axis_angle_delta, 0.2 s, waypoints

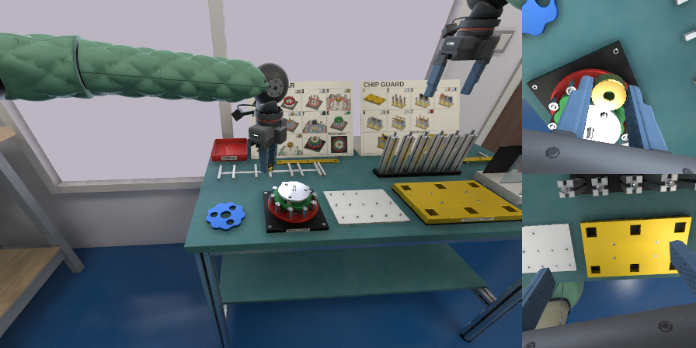R 613 -643 298, 0 0 -100, 0 -100 0, 110. L 645 -163 121, -1 0 -100, 68 -74 0, 31. Base. Camera 147 -26 424, 82 -19 -54, -23 -97 0

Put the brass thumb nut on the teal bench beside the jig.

right position: 0.0 0.0 0.0
left position: 2.8 2.3 -1.6; rotation: 0.00 -0.02 -1.00 9.3; gripper: 1.9
base: 0.0 0.0 0.0
